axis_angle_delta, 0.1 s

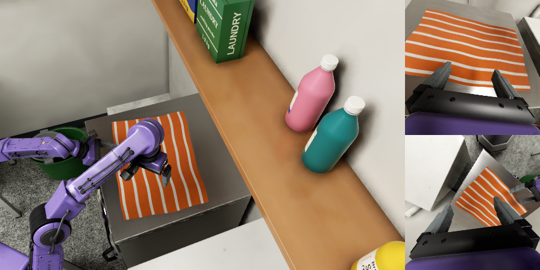R 461 -390 333, 0 0 -100, 0 100 0, 94. L 579 -146 88, 46 -64 -61, -80 -60 3, 94. Camera 56 -666 1235, 55 17 -82, 39 -92 7

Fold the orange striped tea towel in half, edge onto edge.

right position: 0.0 0.0 0.0
left position: 0.5 0.6 -0.2; rotation: 0.71 -0.51 0.48 2.1
